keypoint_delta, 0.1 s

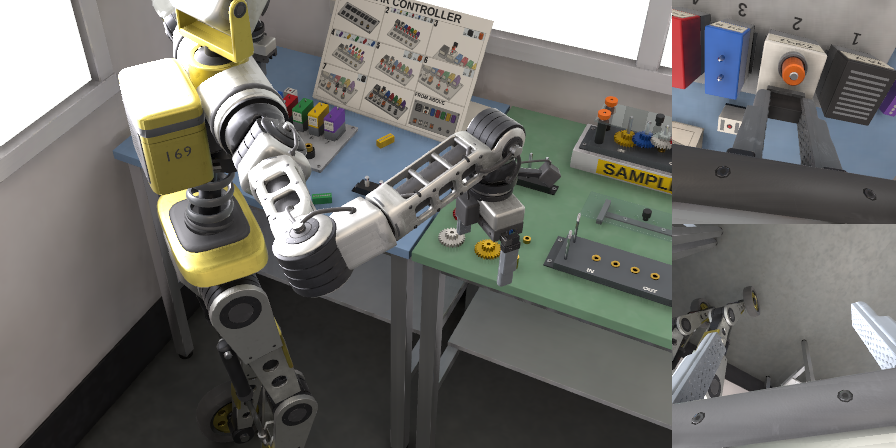R 184 881 917, 0 100 0, 38 0 -92, 110. L -245 1140 1826, 0 100 0, -87 0 48, 25. Base. Camera 1232, -3 67 75, 100 4 0

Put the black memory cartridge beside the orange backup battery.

R500500501 L500503500487500507513500493 B500500500
